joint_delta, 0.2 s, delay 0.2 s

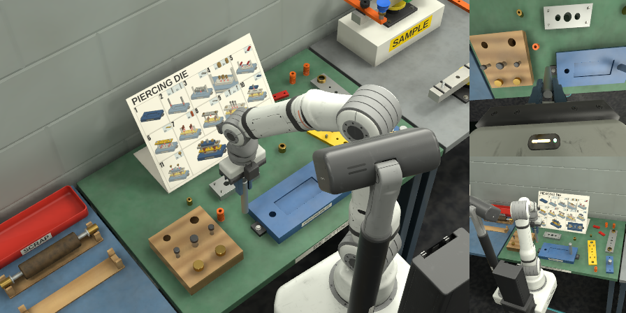R joints -20 1 129 1 49 15, 393 123 179, 0 1 -100, 9 -100 -1, 19. Torso joints 466. Base. Camera -519 673 1556, 56 -33 -76, -55 -83 -5

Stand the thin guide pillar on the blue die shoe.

R595474577496450408491 B500500500
